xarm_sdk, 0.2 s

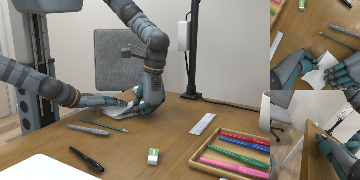R 284 -54 704, 9 31 -95, 28 90 32, 27, tips 55 104 74, 27 142 99, 4 149 107, -17 142 102, -40 123 85. L 398 -10 759, -67 19 -71, -63 36 69, 0, tips 15 -41 126, 23 -52 126, 4 -51 127, -13 -47 122, -27 -49 110. Camera 868 -703 1085, -54 79 -30, 83 56 -2
right.set_servo_cartesian([283.8, -53.9, 703.6, 161.2, -0.1, 162.8])
right.set_gripper_position(238)
right.move_thumb(55.3, 103.8, 74.1)
right.move_index(27.0, 142.0, 99.0)
right.move_middle(4.1, 149.4, 106.5)
right.move_ring(-17.5, 141.8, 101.5)
right.move_little(-40.4, 122.6, 84.9)
left.set_servo_cartesian([397.6, -10.0, 758.9, 136.0, -7.0, -113.2])
left.set_gripper_position(0)
left.move_thumb(15.4, -40.5, 126.2)
left.move_index(22.9, -51.7, 126.0)
left.move_middle(4.4, -50.7, 127.5)
left.move_ring(-12.7, -47.2, 121.5)
left.move_little(-27.1, -49.0, 109.6)

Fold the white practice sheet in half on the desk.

right.set_servo_cartesian([287.6, -43.9, 707.4, 161.8, -0.4, 162.8])
right.set_gripper_position(244)
right.move_thumb(56.0, 104.3, 74.2)
right.move_index(27.4, 145.1, 94.9)
right.move_middle(4.1, 151.5, 103.9)
right.move_ring(-17.7, 144.3, 97.7)
right.move_little(-40.5, 122.6, 84.8)
left.set_servo_cartesian([396.3, -9.2, 756.6, 135.6, -7.1, -113.1])
left.move_thumb(16.5, -62.3, 119.1)
left.move_index(20.5, -40.4, 122.3)
left.move_middle(4.6, -43.0, 123.2)
left.move_ring(-12.4, -47.3, 121.9)
left.move_little(-27.0, -49.0, 109.6)
